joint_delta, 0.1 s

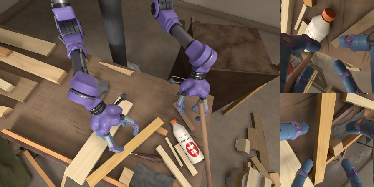R joints 36 2 68 41 -85 42, 822 -220 885, 54 22 -82, 82 -37 44, 101, tips 0 -61 178, 60 0 179, 0 59 178, -60 0 179. L joints 40 -7 60 29 -80 25, 837 130 870, 52 -22 -83, -85 -6 -52, 84, tips 0 43 175, 31 0 173, -1 -61 178, -31 0 173. Camera 922 -193 1500, -38 19 -90, 40 92 3

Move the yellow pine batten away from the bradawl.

R572462374400548557502t500499500i502500500m500502500r498500500 L484491502468576361469t500494498i500500499m501514497r500500499
